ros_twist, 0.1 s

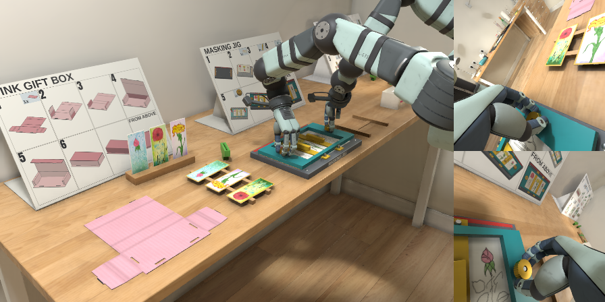R 475 -119 45, 0 0 -100, 58 -82 0, 27, tips 8 20 104, 20 62 106, 5 58 105, -8 36 47. L 477 123 46, -1 1 -100, 90 -43 -1, 14, tips 23 -28 104, 20 -52 105, 5 -57 106, -9 -36 47. Base. Camera -112 981 531, 62 -66 -43, -73 -68 0

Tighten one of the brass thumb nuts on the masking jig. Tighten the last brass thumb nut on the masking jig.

right_twist: {linear: {x: 0.004, y: 0.004, z: 0.000}, angular: {x: -0.05, y: 0.01, z: 1.28}}
right_gripper: {position: 0.037}
right_thumb: {thumb_x: 0.000, thumb_y: 0.000, thumb_z: 0.000}
right_index: {index_x: 0.000, index_y: -0.011, index_z: 0.000}
right_middle: {middle_x: 0.000, middle_y: 0.012, middle_z: 0.000}
right_ring: {ring_x: 0.000, ring_y: 0.000, ring_z: 0.000}
left_twist: {linear: {x: 0.000, y: 0.000, z: 0.000}, angular: {x: 0.00, y: 0.00, z: 0.00}}
left_gripper: {position: 0.001}
left_thumb: {thumb_x: 0.000, thumb_y: 0.000, thumb_z: 0.000}
left_index: {index_x: 0.000, index_y: 0.000, index_z: 0.000}
left_middle: {middle_x: 0.000, middle_y: 0.000, middle_z: 0.000}
left_ring: {ring_x: 0.000, ring_y: 0.000, ring_z: 0.000}
cmd_vel: {linear: {x: 0.000, y: 0.000}, angular: {z: 0.00}}
